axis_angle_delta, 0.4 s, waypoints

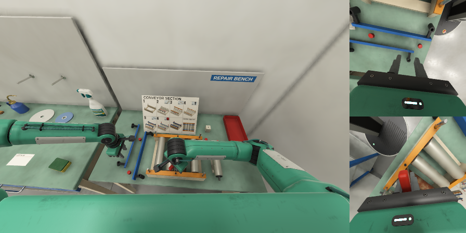R 331 -5 1040, 0 0 -100, 71 70 1, 15. L 413 294 1032, 0 -1 -100, -100 7 -1, 37. Base. Camera 133 1 1674, 65 -1 -76, -1 -100 0

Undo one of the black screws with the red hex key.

right position: -0.6 -0.6 -1.4; rotation: -0.05 -0.19 0.98 0.5; gripper: 0.0
left position: 0.0 0.0 0.0; rotation: 0.22 0.05 0.97 0.5
base: 0.0 0.0 0.0
